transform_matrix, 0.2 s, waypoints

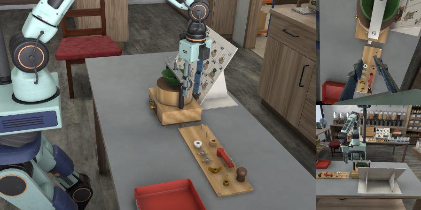R 549 -60 987, 0 2 -100, 90 44 1, 40. Base. Camera 141 -1052 1521, 24 84 -49, 96 -27 2
matrix: -0.440 0.898 0.004 0.549 0.898 0.440 0.024 -0.060 0.020 0.014 -1.000 0.987; gripper: 0.040
base: 0.000 0.000 0.000

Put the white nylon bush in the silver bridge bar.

matrix: -0.590 0.807 0.005 0.547 0.807 0.590 0.005 -0.130 0.001 0.007 -1.000 0.920
base: 0.000 -0.001 0.000
